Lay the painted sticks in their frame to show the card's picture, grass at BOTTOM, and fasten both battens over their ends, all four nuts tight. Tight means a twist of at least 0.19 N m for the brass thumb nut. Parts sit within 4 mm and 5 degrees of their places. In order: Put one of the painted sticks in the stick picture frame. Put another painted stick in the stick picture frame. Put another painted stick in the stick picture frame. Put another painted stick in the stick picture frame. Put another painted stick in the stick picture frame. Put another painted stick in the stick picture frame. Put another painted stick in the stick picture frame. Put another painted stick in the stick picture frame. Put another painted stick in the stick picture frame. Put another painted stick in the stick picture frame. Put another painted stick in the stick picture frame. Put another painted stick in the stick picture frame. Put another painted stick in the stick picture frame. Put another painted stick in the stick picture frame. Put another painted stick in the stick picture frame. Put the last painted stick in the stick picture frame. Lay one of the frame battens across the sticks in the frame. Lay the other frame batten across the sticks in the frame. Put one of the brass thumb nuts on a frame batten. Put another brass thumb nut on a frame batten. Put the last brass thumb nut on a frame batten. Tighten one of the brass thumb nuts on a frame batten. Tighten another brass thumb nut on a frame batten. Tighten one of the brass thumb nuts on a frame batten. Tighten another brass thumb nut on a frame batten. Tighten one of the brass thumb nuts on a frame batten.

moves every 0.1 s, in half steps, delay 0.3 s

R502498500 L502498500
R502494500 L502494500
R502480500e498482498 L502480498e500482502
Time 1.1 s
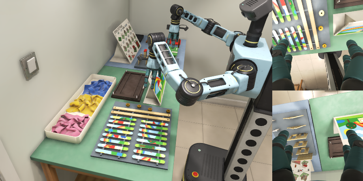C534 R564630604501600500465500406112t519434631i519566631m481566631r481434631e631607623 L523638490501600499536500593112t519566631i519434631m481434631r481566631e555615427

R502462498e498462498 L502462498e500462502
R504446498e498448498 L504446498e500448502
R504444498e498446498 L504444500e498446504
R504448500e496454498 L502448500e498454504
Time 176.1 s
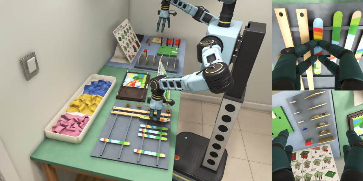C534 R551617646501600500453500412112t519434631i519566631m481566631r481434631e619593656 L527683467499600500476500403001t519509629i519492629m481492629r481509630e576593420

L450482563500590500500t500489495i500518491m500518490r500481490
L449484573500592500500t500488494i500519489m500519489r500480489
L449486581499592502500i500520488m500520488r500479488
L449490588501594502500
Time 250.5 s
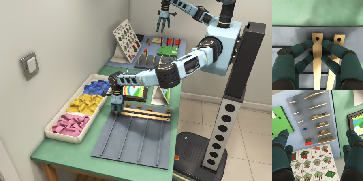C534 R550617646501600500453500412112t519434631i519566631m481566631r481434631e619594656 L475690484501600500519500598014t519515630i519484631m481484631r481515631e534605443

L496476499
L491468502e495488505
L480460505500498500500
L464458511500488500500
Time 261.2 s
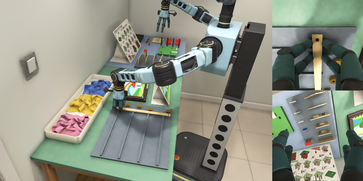C534 R550617646501600500453500412112t519434631i519566631m481566631r481434631e619594656 L477690494501600500520500598015t519515631i519484631m481484631r481516631e531605447

hold
L502496501
L502492501
L502484501
L500480500
L496476499
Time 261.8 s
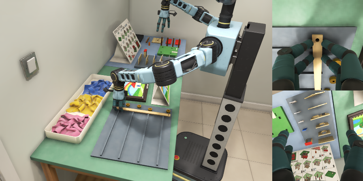C534 R550617646501600500453500412112t519434631i519566631m481566631r481434631e619594656 L477689494501600500520500598014t519515630i519484631m481485631r481515631e531605447

L488470499
L475462499500498500500
L457460499500484500500
L442464499500468500500
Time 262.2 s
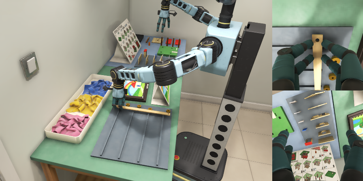C534 R550617646501600500453500412112t519434631i519566631m481566631r481434631e619594656 L476686494500600500520500598014t519515630i519484631m481485631r481515631e531604447

L432472498499450498500
L430476499498438499500e465496561
L434482507500432500500
L448486517499430502500
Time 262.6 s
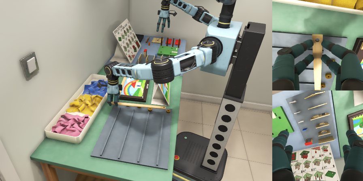C534 R551617646501600500453500412112t519434631i519566631m481566631r481434631e619594656 L468680494501600500507500600014t519515630i519484631m481485631r481515631e529604450

L486492529499428502500
L526496540499428502500
L556500544499430502500
L569500544500430500500
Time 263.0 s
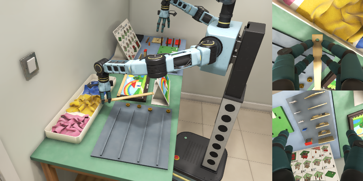C534 R550617646501600500453500412112t519434631i519566631m481566631r481434631e620593657 L456677495502600501466500594014t519515630i519484631m481485631r481515631e523603460

L574502541501430498500
L574504539501430498500
L573504537501430498500
L571504536501432498500
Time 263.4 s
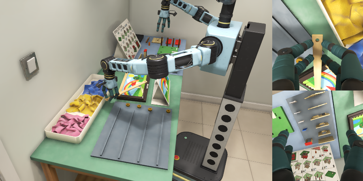C534 R551617646501600500453500412112t519434631i519566631m481566631r481434631e620593657 L465677503501600501428500570014t519515630i519484631m481485631r481515631e524603458

L572502534502438499500
L572502532502450499500
L574502533501468498500
L574502533e501494498
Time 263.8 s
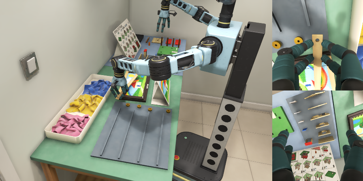C534 R550617646501600500453500412112t519434631i519566631m481566631r481434631e620593656 L478678510500600501405500533014t519515630i519484631m481485631r481515631e527603454

L575500531
L573496530
L575498531
L574500533
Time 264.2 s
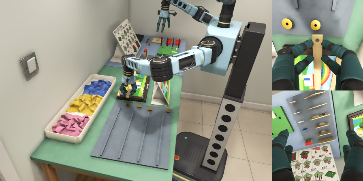C534 R551617646501600500453500412112t519434631i519566631m481566631r481434631e619593656 L491678516500600501401500514014t519515630i519484631m481485631r481515631e528602452

L570502534
L562502529
L549502524
L537504516
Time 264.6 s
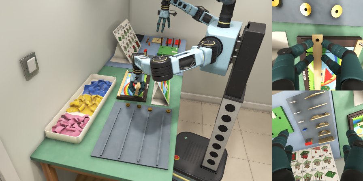C534 R551617646501600500453500412112t519434631i519566631m481566631r481434631e619593656 L504678522500600501401500514014t519515630i519484631m481485631r481515631e528602452

L521508508
L510512503
hold
hold
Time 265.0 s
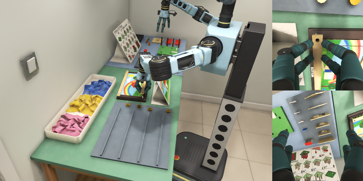C534 R551617646501600500453500412112t519434631i519566631m481566631r481434631e619593656 L512679526500600501401500514014t519515630i519484631m481485631r481515631e527603453

L501500498
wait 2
L502504499
L501508498500502500500
L502510499
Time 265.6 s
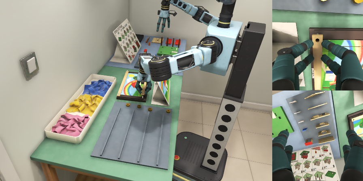C534 R551617646501600500453500412112t519434631i519566631m481566631r481434631e620593656 L513680526501600502401501514014t519515630i519484631m481485631r481515631e527604454

L502508499
L502508499
L502508499t500487495
L502510499
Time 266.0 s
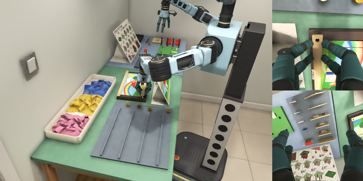C534 R551617646501600500453500412112t519434631i519566631m481566631r481434631e620593656 L512682526501600501401501515014t519515630i519484631m481485631r481515631e527604454

L501510498
L500508500
hold
L502500499
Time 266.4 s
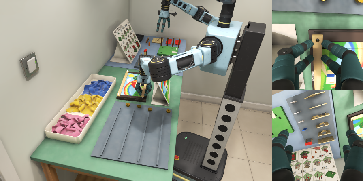C534 R551617646501600500453500412112t519434631i519566631m481566631r481434631e620593656 L513684526501600501401501515014t519515630i519485631m481485631r481515631e527605454

L502498499
hold
Lt500484493i500528486m500529484r500471485
L502500501t500479489i500534479m500536477r500465478
L502502501t500478489i500535478m500537476r500464477
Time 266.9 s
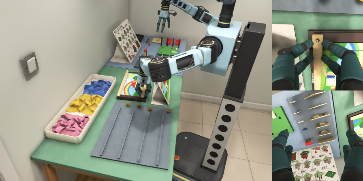C534 R551617646501600500453500412112t519434631i519566631m481566631r481434631e620593656 L513685526501600501401501515014t519515630i519485631m481485631r481515631e527605454

L502504501
L501504498t500483493i500528485m500529484r500471485
Lt500494498i500510496m500511496r500490496
Lt500501500i500499500m500499500r500501500
Lt500503500i500497500m500497500r500503500
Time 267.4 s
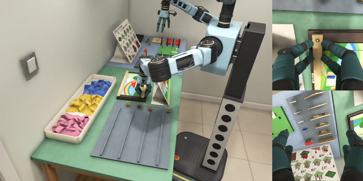C534 R551617646501600500453500412112t519434631i519566631m481566631r481434631e620593656 L513685526501600501401501515013t519514630i519485631m481485631r481515631e526605455

L502498501t500504500i500496500m500496500r500504500
hold
Lt500501500
Lt500501500m500498500r500502500
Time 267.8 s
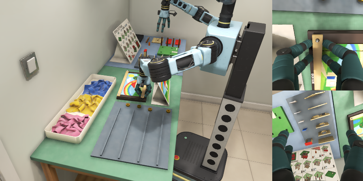C534 R551617646501600500453500412112t519434631i519566631m481566631r481434631e620593656 L512686526501600501401501515019t519517630i519482631m481482631r481517631e526605455

hold
L502492499t500501501
L502484499i500499500
L500476492
L500472484t500504500i500496500m500496500r500504500
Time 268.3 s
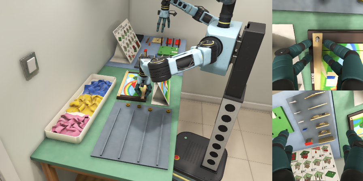C534 R551617646501600500453500412112t519434631i519566631m481566631r481434631e620593656 L512685526501600501401501515024t519519630i519480631m481479631r481520631e526605455

L498472462502496499500
L497472437504490499500m500497500
L501478405506484500500
L508486388506484500500
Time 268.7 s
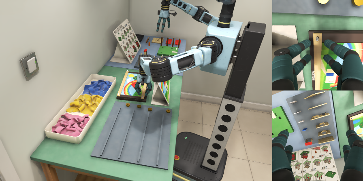C534 R551617646501600500453500412112t519434631i519566631m481566631r481434631e620593656 L512682525501600502401501515026t519521631i519479631m481479631r481521631e527604453

L528498398506484500500
L546506421506484500500
L552510452504486499500
L547508473502488499500
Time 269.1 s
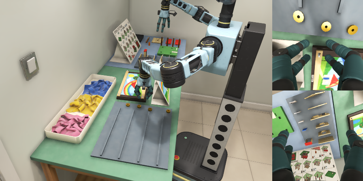C534 R551617646501600500453500412112t519434631i519566631m481566631r481434631e620593656 L513678507501600506400500506032t519524631i519476631m481476631r481524631e538602439

L530504489
L516500496500496500500
hold
hold
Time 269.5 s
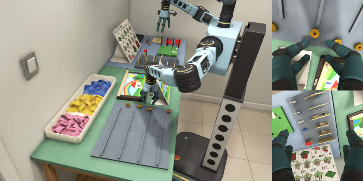C534 R551617646501600500453500412112t519434631i519566631m481566631r481434631e619593656 L520679499500600509400500499032t519524631i519476631m481476631r481525631e551600429

hold
L501520496
L502538492
L502550494
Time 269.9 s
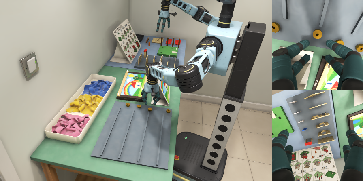C534 R550617646501600500453500412112t519434631i519566631m481566631r481434631e619593656 L522679499500600509400500497032t519524631i519476631m481476631r481525631e552600428

L502546499
L502536499
L504524501
hold
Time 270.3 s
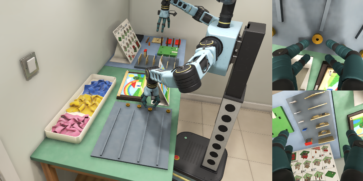C534 R550617646501600500453500412112t519434631i519566631m481566631r481434631e619593656 L522686498500600509400500497032t519524631i519476631m481476631r481525631e551600429

hold
L502502499
Lt500495500i500504500m500506500r500494500
hold
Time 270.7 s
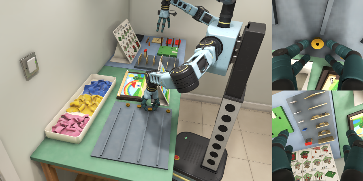C534 R551617646501600500453500412112t519434631i519566631m481566631r481434631e619593656 L522690498500600509400500497032t519524631i519476631m481476631r481525631e549601430

hold
Lt500498500i500502500m500501500r500499500
L502500501t500491497i500513496m500514495r500486495
L504494501t500483494i500525490m500525489r500475489
L502486501t500483493i500525489m500526488r500474488
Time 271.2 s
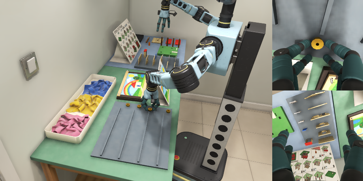C534 R551617646501600500453500412112t519434631i519566631m481566631r481434631e619593656 L522690498500600509400500497026t519521631i519479631m481481631r481520631e549601430

L499474502t500490497i500516494m500510496r500490496
L494466507t500497500i500505499m500496502r500504502
L476458518500504500500t500498500i500504499m500494503r500506503
L458454532500506500500t500498500i500502500m500494503r500507503
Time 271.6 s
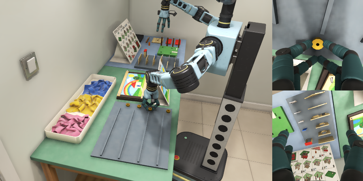C534 R550617646501600500453500412112t519434631i519566631m481566631r481434631e619593656 L522689498500600509400500497018t519517630i519483630m481495627r481506627e549601430

L429454549500508500500t500499500i500502500m500495502r500506502
L410460565500510500500i500501500m500496502e428502557
L398470572500510500500m500496501r500503501e420500573
L391480572502510501500t500499500i500501500r500503501e421496584
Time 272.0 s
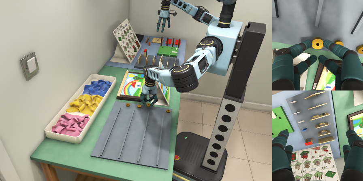C534 R551617646501600500453500412112t519434631i519566631m481566631r481434631e619593656 L518683501500600509400500499020t519518631i519482631m481490629r481510629e548601431

L391488572501510502500e428498590
L392492570501510502500e437504593
L399496566501510502500i500501499m500499500e445508595
L409504560501510502500t500500499
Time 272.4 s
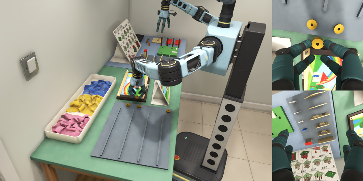C534 R550617646501600500453500412112t519434631i519566631m481566631r481434631e619593656 L500677513502600509400501505021t519518631i519481631m481486631r481514630e534601443

L427508548501510504500r500501500
L447510535i500501500
L471512517499504504500t500499500i500502500m500501500r500499500
L488514505t500496499i500506498m500505498r500495498
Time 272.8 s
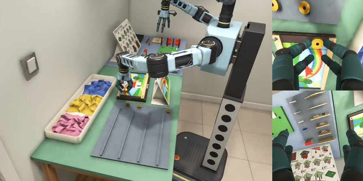C534 R550617646501600500453500412112t519434631i519566631m481566631r481434631e620594656 L481677525503599510401502511022t519518631i519481631m481485631r481516631e523602460

L499512498t500495499i500508498m500507498r500493498
L502506499i500507498m500505498r500495498
Li500505499m500502500r500498500
Lt500498500i500503499m500498501r500502501
